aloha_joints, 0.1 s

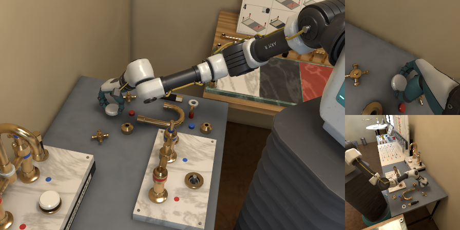R joints -3 43 75 11 -54 63, 374 -620 43, 0 -1 -100, 53 -85 1, 45, tips 15 13 124, 24 73 125, 6 73 125, -10 41 57, -21 40 52. Torso joints 449. Base. Camera 701 304 938, -39 -62 -69, -88 46 8
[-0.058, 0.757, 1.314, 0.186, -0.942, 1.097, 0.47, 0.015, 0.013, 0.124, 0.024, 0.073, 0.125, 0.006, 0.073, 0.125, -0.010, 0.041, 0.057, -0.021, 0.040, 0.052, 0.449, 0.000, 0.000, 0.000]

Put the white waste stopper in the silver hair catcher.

[-0.063, 0.767, 1.329, 0.197, -0.955, 1.098, 0.32, 0.016, 0.028, 0.122, 0.023, 0.066, 0.124, 0.006, 0.066, 0.123, -0.011, 0.042, 0.056, -0.021, 0.040, 0.052, 0.449, 0.000, 0.000, 0.000]
